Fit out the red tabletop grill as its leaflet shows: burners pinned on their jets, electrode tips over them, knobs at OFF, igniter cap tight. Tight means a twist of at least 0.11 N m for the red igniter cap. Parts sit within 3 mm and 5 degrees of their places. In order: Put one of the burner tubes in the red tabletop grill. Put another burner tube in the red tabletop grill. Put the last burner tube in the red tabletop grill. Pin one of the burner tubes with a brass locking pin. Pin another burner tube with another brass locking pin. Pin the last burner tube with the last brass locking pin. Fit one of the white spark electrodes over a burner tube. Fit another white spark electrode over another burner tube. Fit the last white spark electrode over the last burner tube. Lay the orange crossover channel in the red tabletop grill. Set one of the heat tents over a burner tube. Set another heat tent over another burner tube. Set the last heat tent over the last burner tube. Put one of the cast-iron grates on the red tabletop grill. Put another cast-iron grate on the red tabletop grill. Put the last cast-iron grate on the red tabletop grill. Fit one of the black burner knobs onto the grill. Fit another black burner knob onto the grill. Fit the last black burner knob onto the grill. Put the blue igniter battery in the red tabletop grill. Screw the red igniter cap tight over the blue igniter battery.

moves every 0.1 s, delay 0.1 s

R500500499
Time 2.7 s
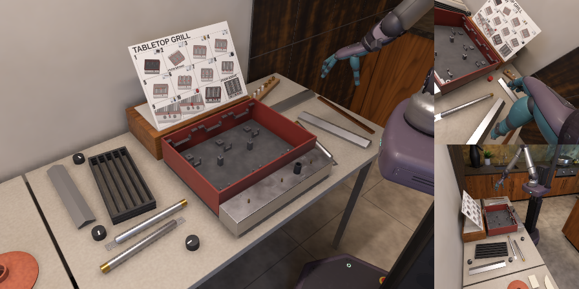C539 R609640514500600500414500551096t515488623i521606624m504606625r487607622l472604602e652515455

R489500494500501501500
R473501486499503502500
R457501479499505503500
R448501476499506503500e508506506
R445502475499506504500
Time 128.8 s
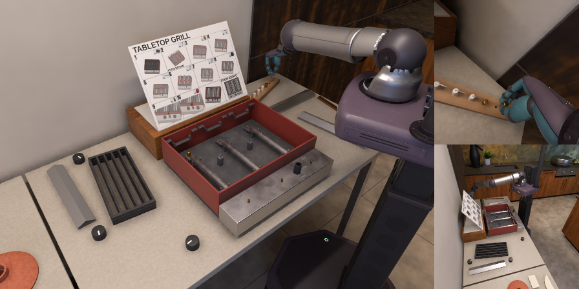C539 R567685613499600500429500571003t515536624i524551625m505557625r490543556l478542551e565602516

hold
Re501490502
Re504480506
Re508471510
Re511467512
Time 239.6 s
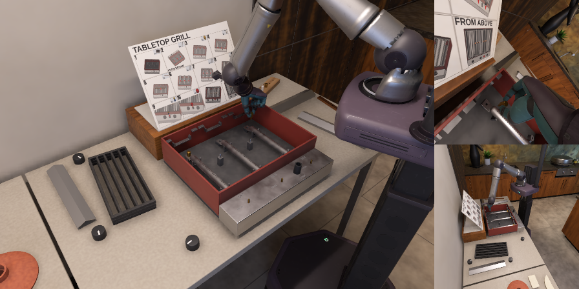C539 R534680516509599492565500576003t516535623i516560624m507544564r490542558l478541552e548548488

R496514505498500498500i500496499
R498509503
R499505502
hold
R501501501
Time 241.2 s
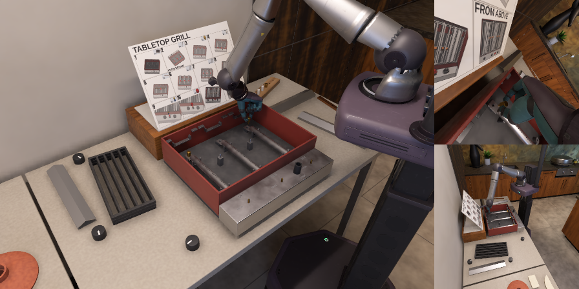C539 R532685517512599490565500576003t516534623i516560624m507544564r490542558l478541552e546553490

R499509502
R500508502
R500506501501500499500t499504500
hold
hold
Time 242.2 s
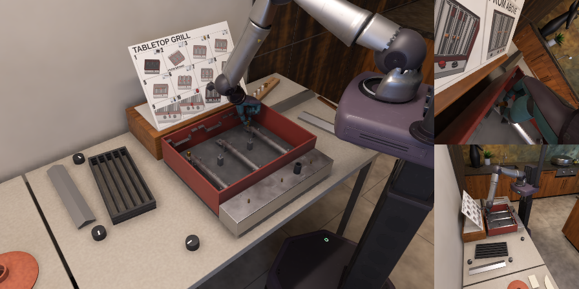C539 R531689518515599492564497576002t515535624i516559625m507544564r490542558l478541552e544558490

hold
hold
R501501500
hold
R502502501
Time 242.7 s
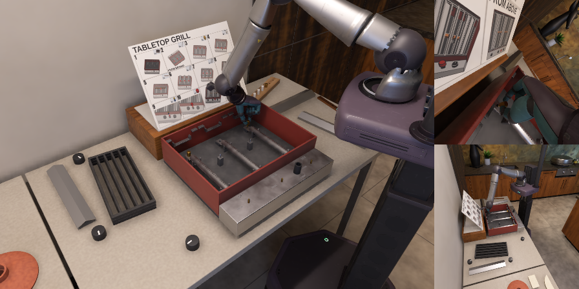C539 R531689518515599492564497576002t515535624i516559625m507544564r490542558l478541552e544558490

R502502501e498503498
R502502501e498503498
R502501500e498502498
hold
R502500500
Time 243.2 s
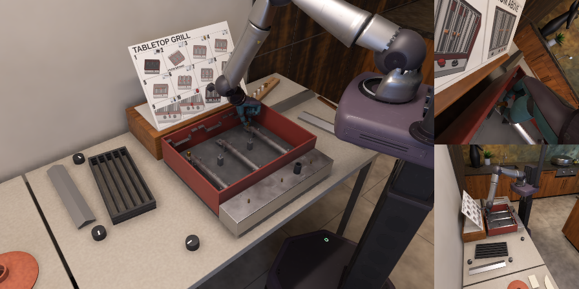C539 R532690518514599492564497576002t515535624i516559625m507544564r490542558l478541552e544559490

hold
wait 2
R501500500
hold
R501501500
R501501499
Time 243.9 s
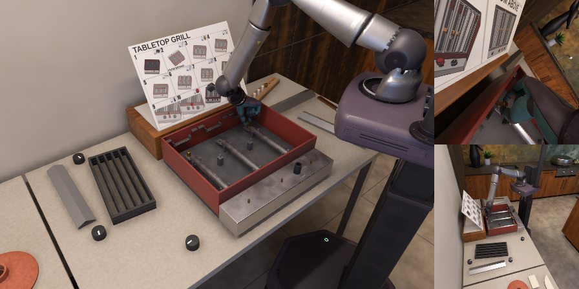C539 R532690518514599492564497576002t515535624i516559625m507544564r490542558l478541552e544559490

R501501499
R501501499
hold
R501501500
hold
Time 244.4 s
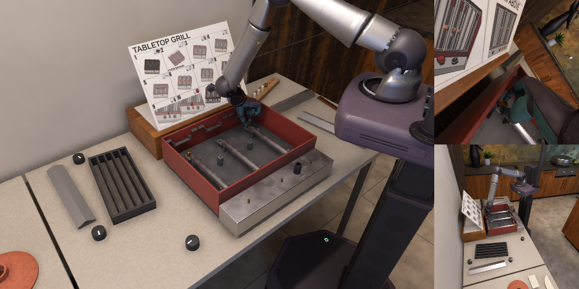C539 R532690518515599492564497576002t515535624i516559625m507544564r490542558l478541552e543559490

hold
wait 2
R501501500
R501502500
hold
hold
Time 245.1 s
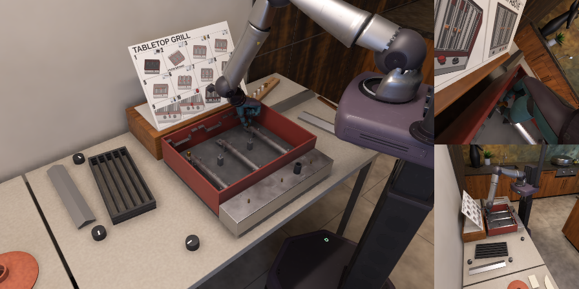C539 R532691518514599492564497576002t515535624i516559625m507544564r490542558l478541552e543559490

hold
hold
Rt502506499
hold
hold
hold
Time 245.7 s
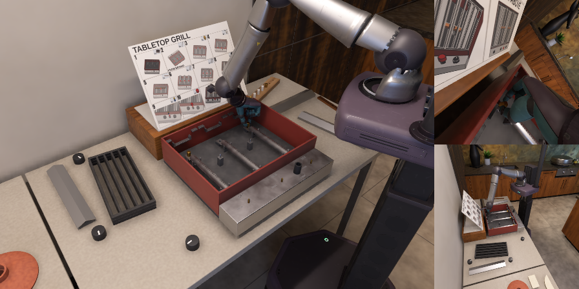C539 R532691518514599492564497576002t516535624i516559625m507544564r490542558l478541552e543560490

R501501500
Rt500505499i500495499
R501502500t500503499i500497499m500500501r500500501l500500501
Ri500496499m500500502
R502503499t501504499
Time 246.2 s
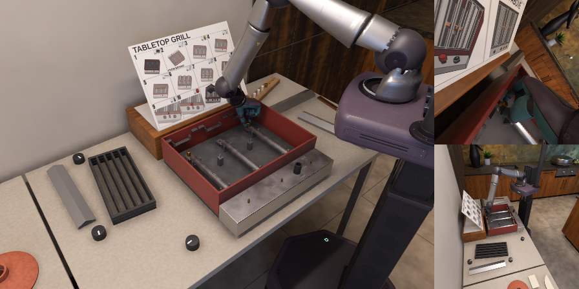C539 R532691518514599492564497576003t516535624i516559625m507544565r490542558l478541553e543560490

Rt501506498i501494498
hold
R501502500t501507498i501493498m500500499r500500499l501500499
hold
hold
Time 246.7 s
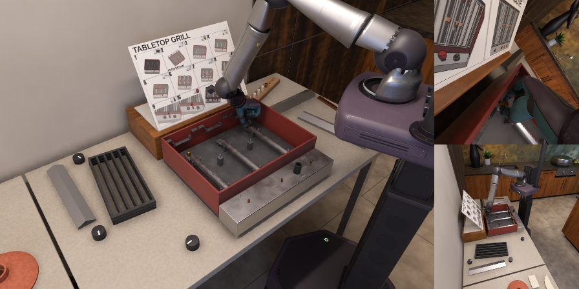C539 R532692518514599492564497576002t516535624i516559625m507544566r490542558l479541553e543560490

Rm500500499
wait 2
Rt500503499i500497499
R501500499t500501500i500499500
Rt500498500i500502500
R502499500t500497500i500503500
Rt500497500
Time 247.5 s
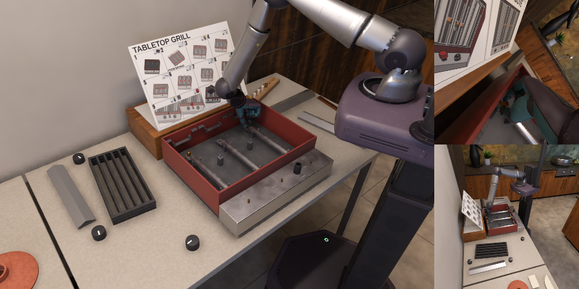C539 R532692518515599492564497576004t516534624i516561625m507544565r490542558l479541552e543560490

hold
R501499500t500498500i500501500m500499503r500500502l500499502
Ri500501500m500498504r500499504l500498503
Ri499502500m499499507l500499505
hold
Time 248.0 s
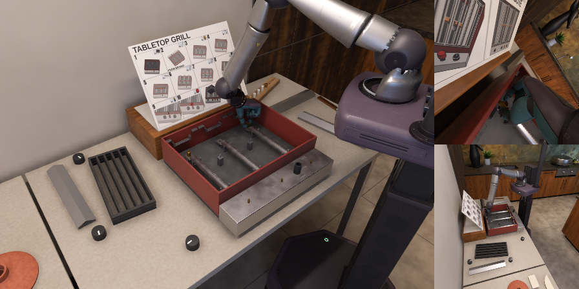C539 R532692518514599492564497576008t515530624i516563625m507543568r490541560l479539555e543560490

Rt500499500m499501504r500500502l500500503
Rm500500502r500500502
Rm500500502l500500502
Rr500500502
R501498500r500500502
R501495500m500501501
R501491500r500500501
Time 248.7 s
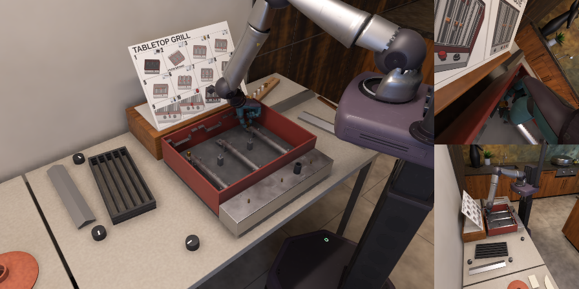C539 R532691518514599492564497576009t515530624i515565625m506543574r490541565l478539559e543560490

R502489500
R502488500
R501489500
R501492500
hold
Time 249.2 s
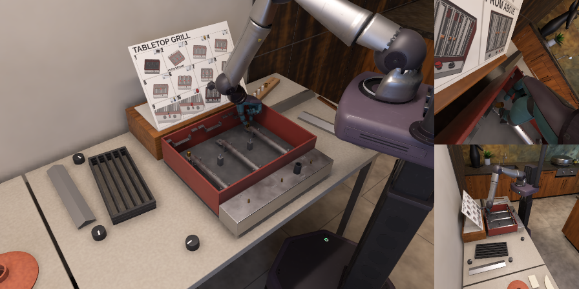C539 R532688518514599492564497576010t515530624i515565625m506544574r490541565l478539559e544557490

hold
hold
R501499499
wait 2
R501499500
Rt500504500i501496500
hold
Ri501496500
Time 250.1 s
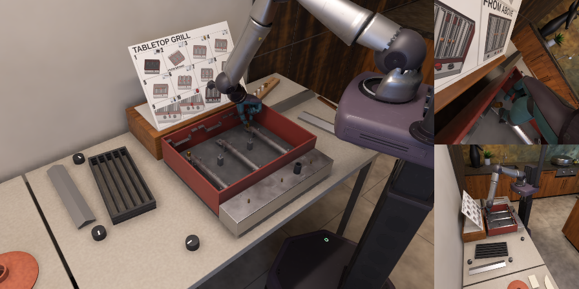C539 R532687518515599492564497576009t515530624i515564625m506544574r490541565l478539559e545556490

Rt499503500i500496500
Rt500503500i500496500
Ri500496500
Rt500503500i500495500
Rt500503500i501495500
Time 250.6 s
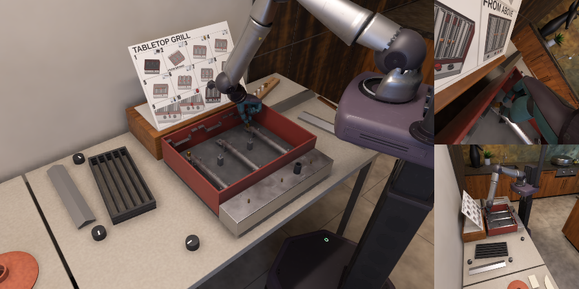C539 R532687518514599492564497576000t515536624i516557625m506544574r490541565l478539559e545556490

Rt500503500i501495500
Rt500503501i501496500
Rt500503501i500497500
Rt500504500
Rt500504499i500495499
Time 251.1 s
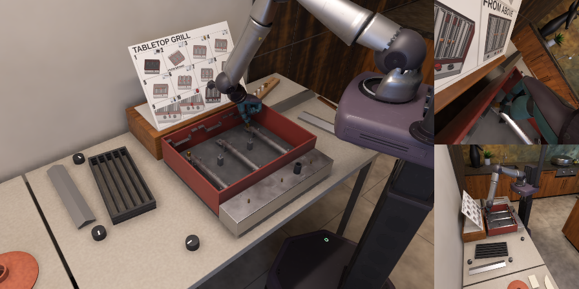C539 R532687518514599492564497576000t515539625i517552626m506544574r490541565l478539559e545556490

Rt500509497i501491497m500500498r500500499l501500499
Rt501513495i503485495m500500497r500500497l501500497
Rt501512496i502489496m500500497
Rt501510497i501491497m500500497r500500497
Rt501511496i500490496m500500497r500500497l500500498
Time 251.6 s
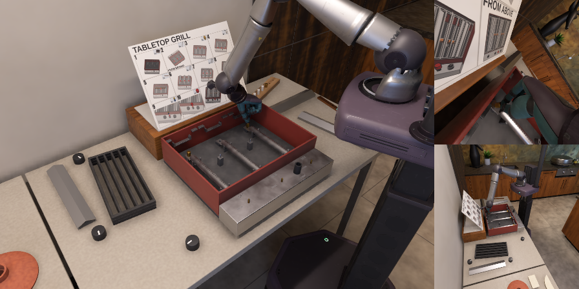C539 R532687518515599492564497576000t515540625i518550625m506544571r490541563l479539557e545556490

Rm500500497l500500498
R501500500t500505498i500497499m500500497r499501498
R501501501t501503500i500501501m500500501r499500501l500500501
R501502500t501505499i500500501m500500503r500500503l500500502
R501502500t502515495i502489496
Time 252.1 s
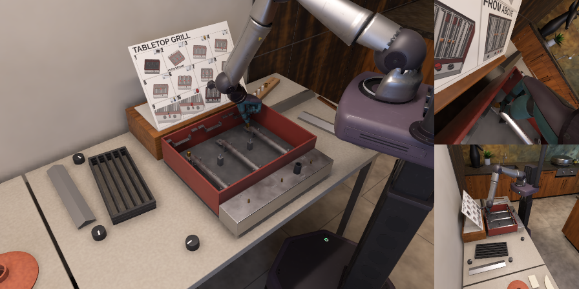C539 R532687518515599492564497576000t515539625i517550625m506544568r490541560l479540555e545556490

R501502500t502517494i503484494m500500498r500501498l500501498
R501503500t501514495i502487495r500500497
Rt501509497i500492497r500500497
R502503500t500501500i496501500r500500499
R502503500m500500502r500500502l501499502
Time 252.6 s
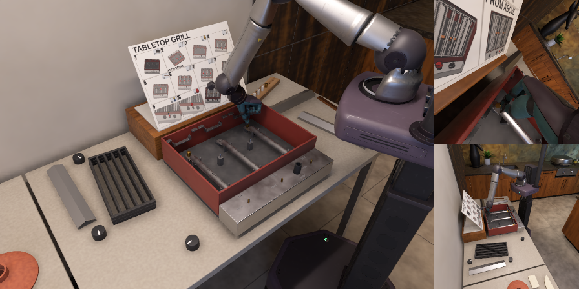C539 R532688518514599492564497576000t514541625i518550625m506544568r490541560l478540554e544557490

R502503500m500500504r500500504l501499503
R502504500t502511497i501492498
Rt502512496i502490497m500500501r499500500l500501500
Rt502515495i502488495m500500497r500500497l500501498
Rt503517494i503482493
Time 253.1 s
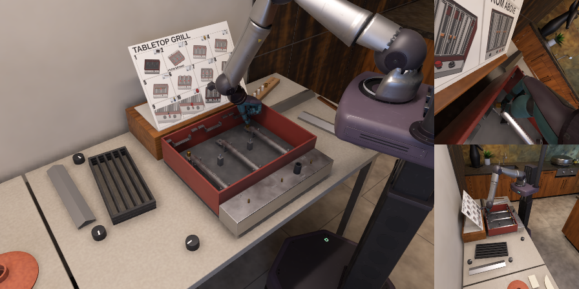C539 R532688518514599492564497576000t513541625i517551626m506544571r490541563l479540556e544557490

Rm500500497r500500497l500500498
Rm500500497r500501497l500501498
Rm500501498r500501498
Rm500501498r500501498l500501498
Rm500501498
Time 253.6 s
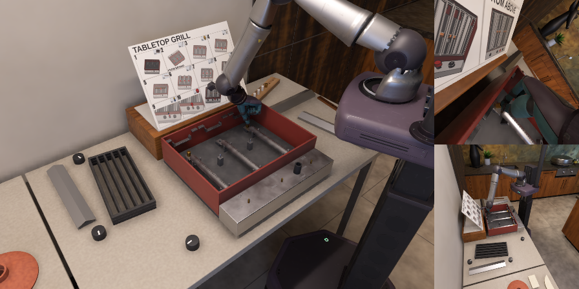C539 R532689518514599492564497576000t513541625i518549625m506544566r490542558l478541553e544558490

Rm500501497r500501498l500500498
hold
hold
Rr499501499
R501503500
R501505500
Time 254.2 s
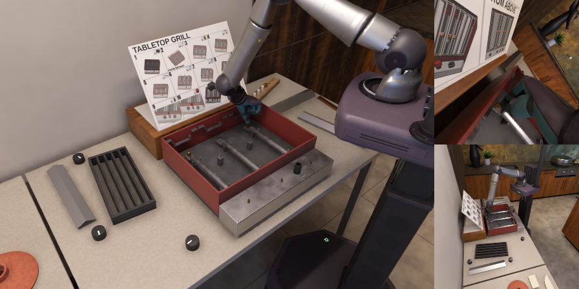C539 R532689518514599492565497576000t513541625i518549625m506545563r490543556l478541551e544558490

hold
R501506499
R501505499
R501505499
R501505499
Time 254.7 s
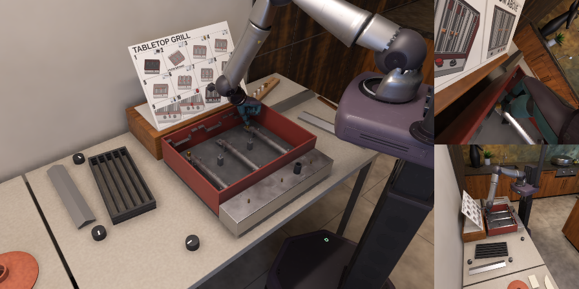C539 R532690518514599492565497576000t513541625i518549625m506545563r490543556l478541551e544559490

hold
R501505499
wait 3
R501503499
R502501499
R502499499
R501497499
R501497499
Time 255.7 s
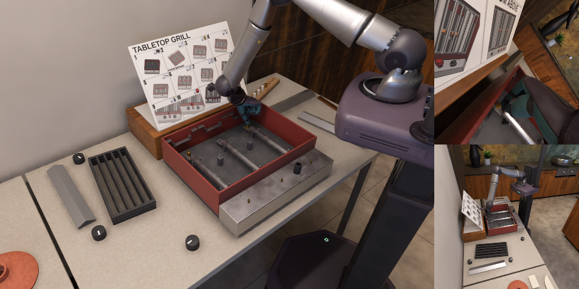C539 R532690518515599492565497576000t513541625i518549625m506545563r490543556l478541551e544558490

R501496500t502502500i498502501m500499503r500499502l501500502
R501497500m500498506r500498505l501499504
Rm500498508r500498507l501498506
Rt502507498i500496499m500499507r500499506l501498505
Rt502509497i501494498m500500503l500499503
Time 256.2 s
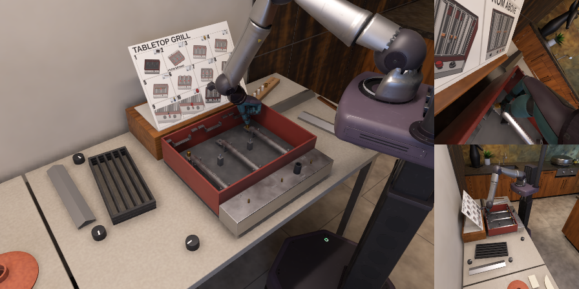C539 R532689518514599492564497576000t513540625i517551626m506543570r490541562l479540556e544558490

Rt502511496i501492497r500500501l500500501
Rt503512496i502489496m500500497r500500498l500501498
Rt503514495i502487495m500500497r500500497
Rt504515494i503485494m500500497l501501498
Rt503514495i502486495m500500497r500500497l500501498
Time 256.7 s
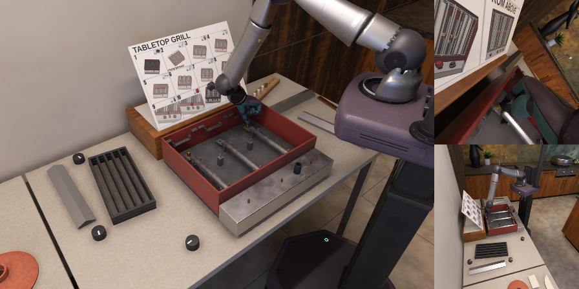C539 R532689518514599492564497576000t513542625i517551625m506543569r490541561l479540556e544558490

Rt503512496i501488496m500500498r500500498
Rt503502498i499497498m500500502r500500501l500499501
Rt503491500i499510501m500500506r500498503l500500503
Rt503487500i498515501m500500506r501498504l500499505
Rm500500505r500499503l500499504
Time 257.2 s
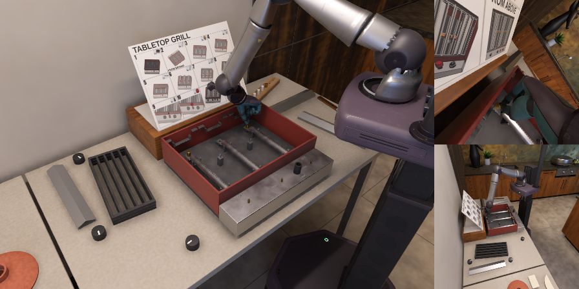C539 R532689518515599492564497576000t515535624i516556627m506543572r490539563l478540557e544558490

Ri498511499r500500502
Ri500505499
Rr500501501
Rr500501501
Rr500501501
Rr500500501
hold
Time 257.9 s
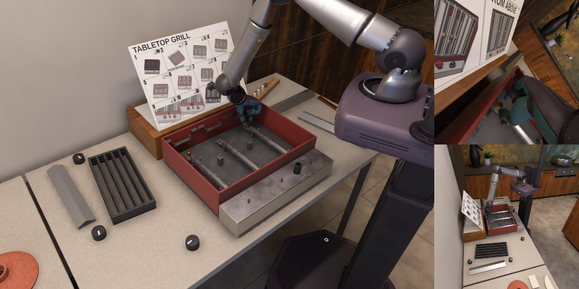C539 R532689518514599492564497576012t515528625i516565625m506543575r490540566l478539560e544558490

hold
R501502500
R501505500
R501508500
R501508500
R501507500
R501506500
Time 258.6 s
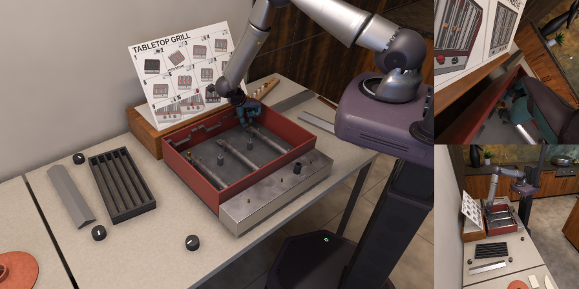C539 R532691518515599492564497576012t515528625i516565625m506543575r490540566l478539560e544559490

hold
R502502500
hold
hold
Rt500506500i500495500
hold
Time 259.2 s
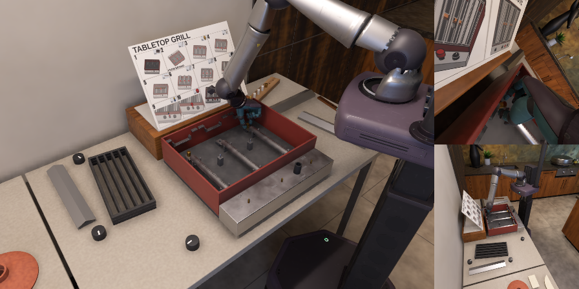C539 R532692518515599492564497576011t515529625i516565626m506543575r490540566l478539560e543561491

Rt500506500i500495500
Ri501494500
Rt500500499i501495500
Ri501494500
Rt500506498i500496498m500500499
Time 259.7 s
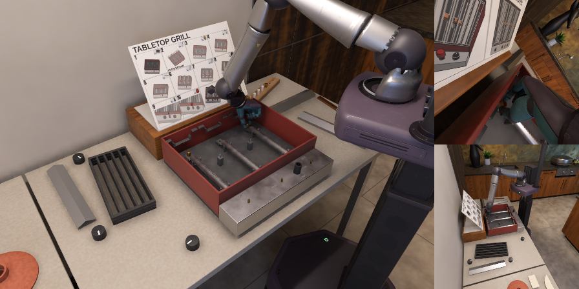C539 R532692518515599492564497576004t515532624i516558626m506543575r490540566l478539560e543561491

Rt501511497i501493497m500500497r500501498l501500498
Rt501514497i501491496r500500497
Rm500500497l501501497
Rt501511497m500500497r500500497l501500497
Rm500500497r500500497
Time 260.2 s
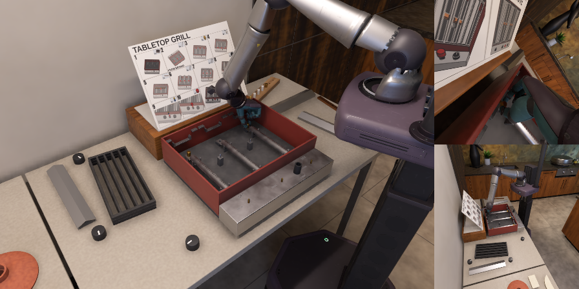C539 R532692518514599492564497576002t515534624i516558625m506543571r490540563l479539557e543561491

Rm500500497l500500498
Rm500500497r500500497l500500498
hold
Rm500500497r500501497l500501498
hold
R501499500m500500497r500501498l500501498
R501498500
R501497500
Rm500501498r499501499l500501499
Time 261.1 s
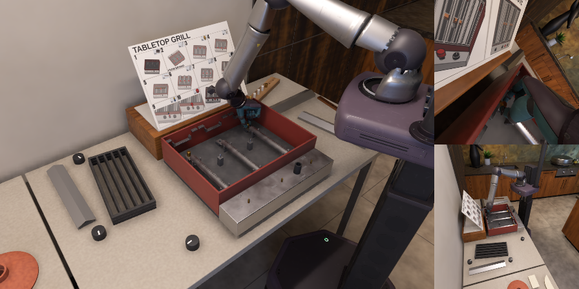C539 R532692518514599492564497576002t515534624i516558625m507544564r490541557l479540552e543561491

R501496500
hold
R501496500r500502499
hold
hold
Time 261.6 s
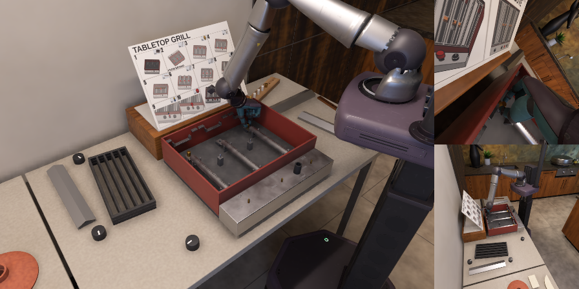C539 R532692518514599492564497576003t516534624i516558625m507545563r490543556l478541551e543560491

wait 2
Rt500506499i501495499
Rt499500500i500499500
Rt500498500i500502500
Rt500496500i499504500
R501499500t500494499i499507499m500500502r500499502l500499501
Rt500496500m500497504r500496504l501497503e498501498
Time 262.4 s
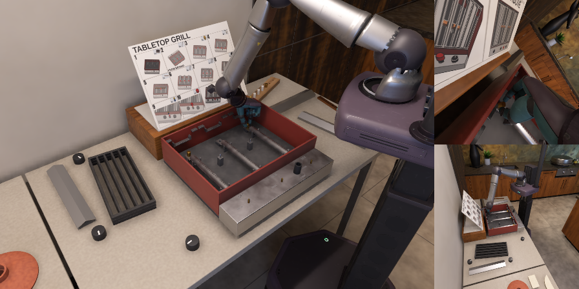C539 R532691518515599492564497576009t515530625i515562626m507545563r490543556l478541551e544560490

Rt500498500i500503500m500499507r500499505l501498505
Rm500500504r500499503l500499503
Rm500500503r500501505l500500502
Rm499501504l500501503
hold
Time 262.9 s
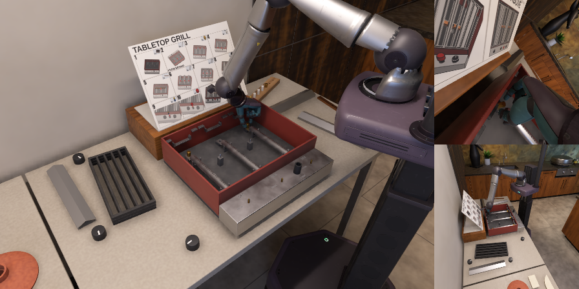C539 R532691518515599492564497576012t515528625i515566626m507543569r490541562l478539555e543560490

Rm500501504r500500502l500501503
Rm500500502l500500502
Rm500500502
R501498500r500499501l501499501
R501492500
R502486500
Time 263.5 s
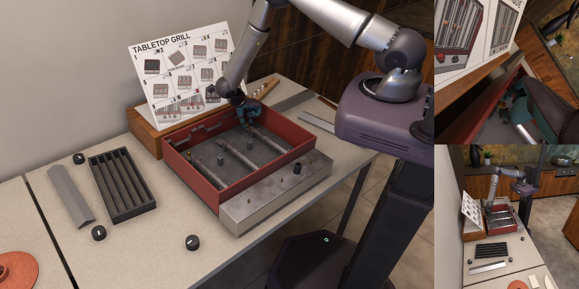C539 R532691518515599492564497576012t515528625i515565626m506544574r490540566l479539560e543559490

R502480500
R502477500
R504471498501499503500
R505465495503498505500i500501500
R507460493504497508500
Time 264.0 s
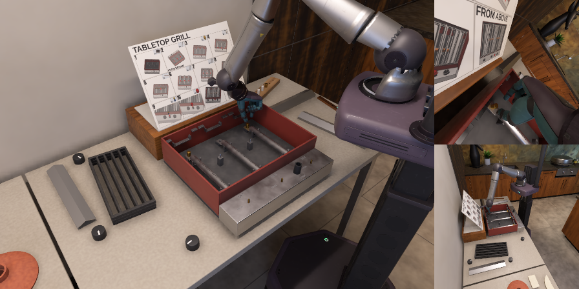C539 R532683518513599492564498577012t515528625i515565626m506544574r490540566l479539560e546553489

R507458492505497508500t500499500e516456480
R507458493504497509500e519457479
R508460496504496508500e520460480
R516469509503492506500
R526480523502486503500
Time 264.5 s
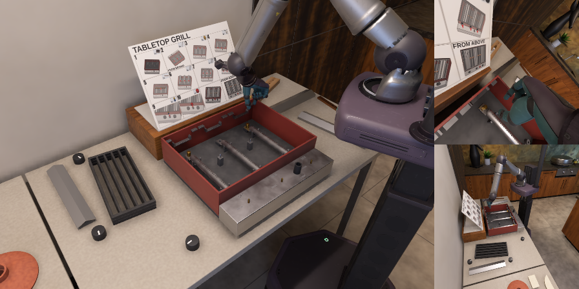C539 R534666516502600499561500580013t515527625i515566626m506544574r490540566l479539560e553536482

R533490535501482501500
R536495541500480500500
R535496542500479500500
R535497541500479500500
R535496541500479500500
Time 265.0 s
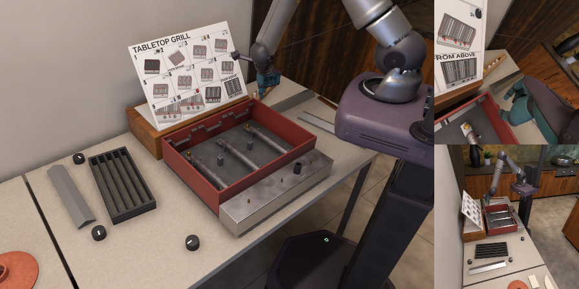C539 R548662532500600500536500593013t515527625i515566626m506544574r490540566l479539560e562528484

R535497543500480500500
R528501547500481500500
R519506552500481500500
R511511556500482500500
R508513558500482501500
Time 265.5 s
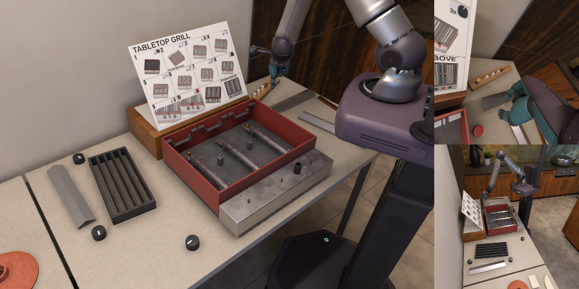C539 R558664551501600500509500600013t515527625i515566626m506544574r490540566l479539560e568529494

R506513558500482501500
R506512557500482501500
R506512558501483501500
R507513558501483501500
R507514559501483501500
